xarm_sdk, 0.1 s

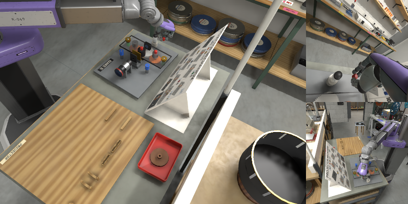R 375 722 97, 0 0 -100, 13 99 0, 9, tips 15 35 122, 23 59 122, 6 59 123, -8 29 66, -17 30 58. Base. Camera 1033 111 842, -42 37 -83, 59 80 6
arm.set_servo_cartesian([375.3, 721.6, 97.2, 180.0, -0.1, 172.3])
arm.set_gripper_position(80)
arm.move_thumb(15.1, 34.8, 121.6)
arm.move_index(23.4, 58.6, 122.1)
arm.move_middle(5.9, 58.6, 122.7)
arm.move_ring(-7.9, 29.3, 65.7)
arm.move_little(-17.0, 30.5, 58.0)
base.move(0.0, 0.0, 0.0)

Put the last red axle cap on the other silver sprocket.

arm.set_servo_cartesian([349.5, 678.9, 127.2, 180.0, -0.1, 166.3])
arm.set_gripper_position(63)
arm.move_thumb(14.1, 35.8, 120.6)
arm.move_index(23.2, 59.2, 122.0)
arm.move_middle(5.9, 57.6, 121.7)
arm.move_ring(-8.9, 29.3, 69.7)
arm.move_little(-17.0, 31.5, 64.0)
base.move(-0.1, 0.0, 0.0)
